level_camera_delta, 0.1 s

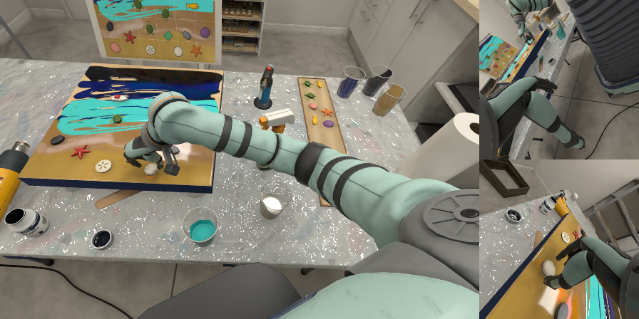R -196 478 301, 1 99 11, -100 0 6, 24, tips 13 14 105, 13 64 106, 6 36 62. L -562 510 -91, 6 100 -5, -66 0 -75, 81, tips 13 16 100, 18 -95 101, 3 -95 102. Base. Head -25 50. Camera 611, 4 83 56, 100 -5 0

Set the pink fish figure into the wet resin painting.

R506486505499500500494t500505499i500495499m500500500 L500500500500500500500t500500500i500500500 E501500
